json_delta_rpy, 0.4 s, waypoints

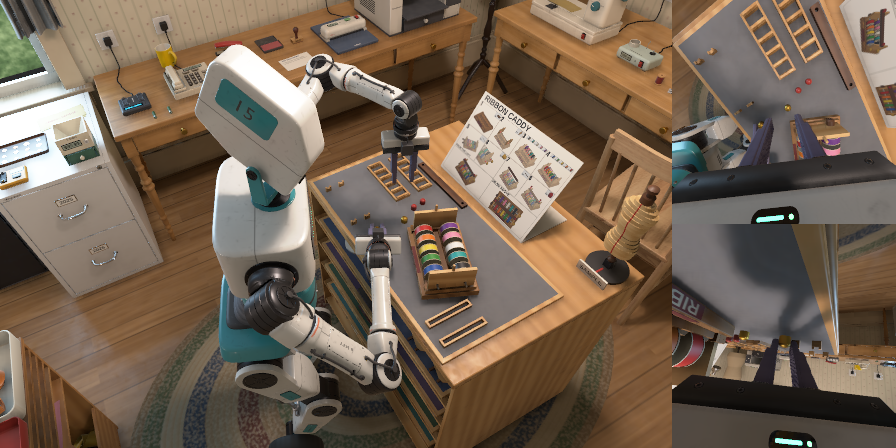R 343 198 45, 12 86 -50, -99 14 0, 21. L 430 258 195, 0 0 -100, 100 -3 0, 40. Base. Camera 174 -797 1212, 3 66 -75, 99 -11 -6

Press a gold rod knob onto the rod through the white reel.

{"right": {"position": {"x": 21.2, "y": -37.6, "z": 75.8}, "rotation": {"roll": 1.2, "pitch": 11.9, "yaw": -11.6}, "grip": 0.00}, "left": {"position": {"x": -0.1, "y": 0.1, "z": 0.1}, "rotation": {"roll": -0.1, "pitch": 0.0, "yaw": 0.0}}, "base": {"forward": 0.1, "left": -0.2, "turn_left": 0.0}}
